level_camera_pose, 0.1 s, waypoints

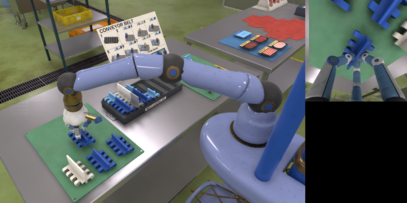R -288 670 645, -9 99 10, -73 0 -68, 1, tips 0 -11 146, 6 5 144, -5 5 145. Base. Camera 725, 0 62 78, 100 0 0
R428668411491599510427500432001t500500500i500500500m500500500 B500500500

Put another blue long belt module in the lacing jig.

R428657412491599510427500432017t500521487i478485482m523485481
